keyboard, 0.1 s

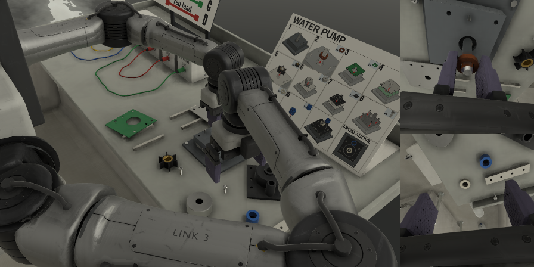R 78 508 524, 0 100 0, 89 0 45, 94. L 59 585 762, 0 100 0, -80 0 -59, 28. Base. Camera 687, 1 64 77, 100 -1 0

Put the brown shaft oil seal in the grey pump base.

L> d1 f10 x28
